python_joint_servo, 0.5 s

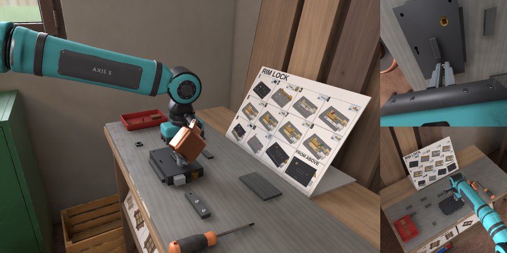R joints 7 7 99 0 74 81, 716 -79 67, 0 0 -100, 100 4 0, 8. Camera 464 -708 478, 37 84 -41, 92 -40 0
arm.servo_j([0.121, 0.124, 1.732, 0.003, 1.283, 1.409])
arm.gripper.move(0.008)

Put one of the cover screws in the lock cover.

arm.servo_j([0.122, 0.123, 1.738, 0.003, 1.279, 1.409])
arm.gripper.move(0.023)
